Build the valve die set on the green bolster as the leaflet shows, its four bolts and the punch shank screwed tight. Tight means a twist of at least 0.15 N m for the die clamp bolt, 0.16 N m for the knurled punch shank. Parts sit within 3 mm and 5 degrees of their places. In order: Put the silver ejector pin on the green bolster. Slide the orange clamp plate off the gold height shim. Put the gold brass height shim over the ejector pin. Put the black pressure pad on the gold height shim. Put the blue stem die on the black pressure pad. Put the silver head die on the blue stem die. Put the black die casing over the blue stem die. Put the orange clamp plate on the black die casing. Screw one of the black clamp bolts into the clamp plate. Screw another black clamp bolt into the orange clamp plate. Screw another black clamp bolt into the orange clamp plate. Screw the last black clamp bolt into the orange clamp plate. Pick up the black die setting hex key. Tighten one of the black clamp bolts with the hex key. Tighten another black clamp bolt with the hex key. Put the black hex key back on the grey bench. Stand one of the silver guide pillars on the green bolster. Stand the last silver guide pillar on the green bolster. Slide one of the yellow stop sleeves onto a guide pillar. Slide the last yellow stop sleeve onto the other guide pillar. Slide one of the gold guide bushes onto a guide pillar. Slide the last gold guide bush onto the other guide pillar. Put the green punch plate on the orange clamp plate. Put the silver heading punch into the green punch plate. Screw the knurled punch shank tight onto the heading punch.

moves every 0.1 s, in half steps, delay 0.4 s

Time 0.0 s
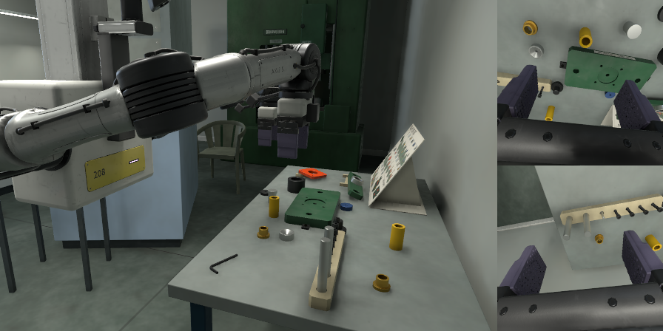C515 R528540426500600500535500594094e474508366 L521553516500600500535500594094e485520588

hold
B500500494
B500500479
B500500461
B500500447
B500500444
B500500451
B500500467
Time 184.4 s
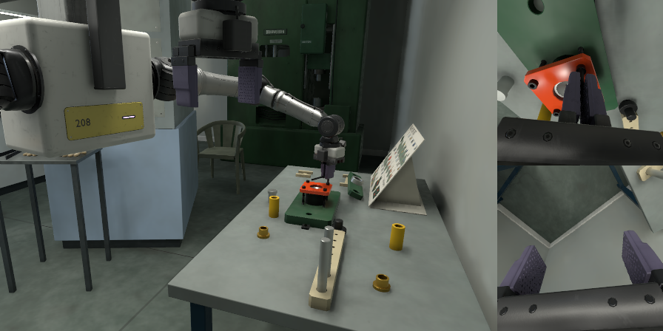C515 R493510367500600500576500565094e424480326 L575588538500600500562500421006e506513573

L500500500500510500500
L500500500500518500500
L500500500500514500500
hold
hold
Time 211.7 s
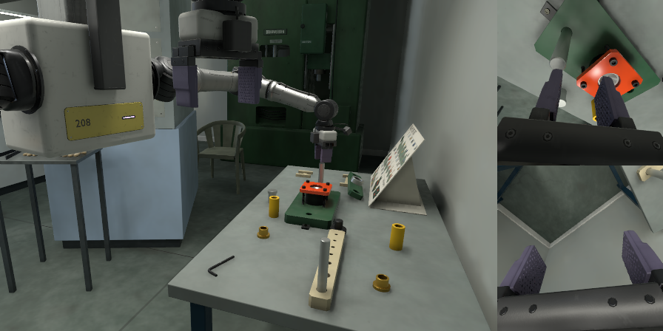C515 R493510367500600500576500565094e424480326 L572575548500600500521500402042e499508579

L481496388e536522464
L479500390
L479500390
L481500390
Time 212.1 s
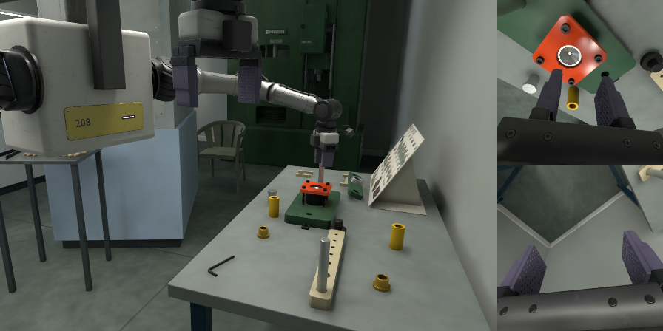C515 R493510367500600500576500565094e424480326 L568574524500600500521500402042e505512574

L481500390
L479500390
L479500390
L479500388e541526425
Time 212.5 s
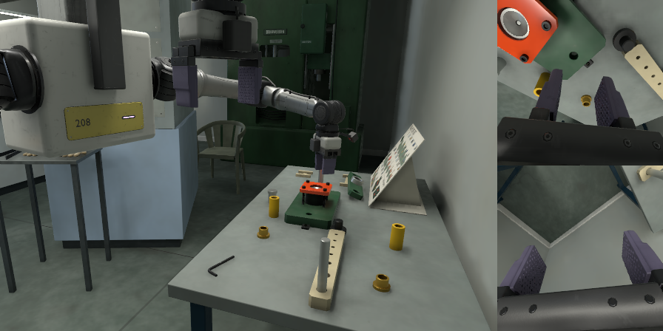C515 R493510367500600500576500565094e424480326 L563574501500600500521500402042e513518565

L481500388e539520420
L481500390
L481500390
L479500390
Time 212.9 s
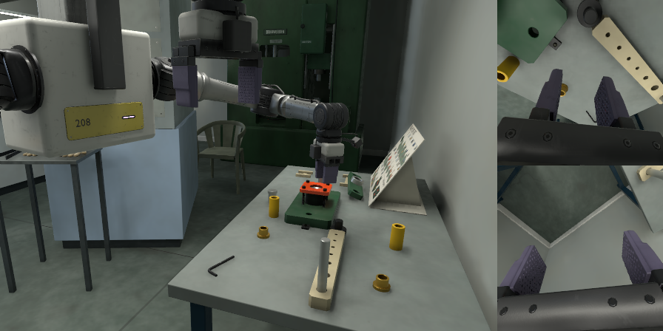C515 R493510367500600500576500565094e424480326 L559574477500600500521500402042e522525550

L479500390
L479500390
L479502390
L479500390
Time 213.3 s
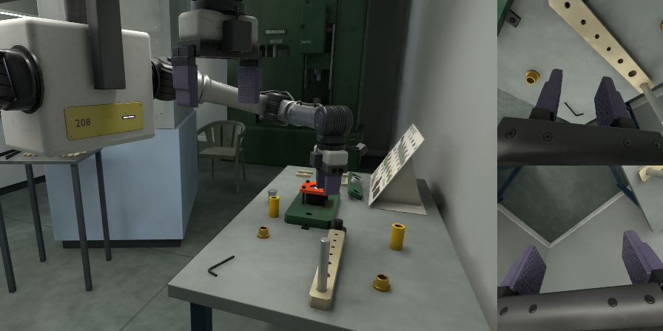C515 R493510367500600500576500565094e424480326 L555573454500600500521500402042e529529531

L481502390
L481504392
L481506398
L485508419
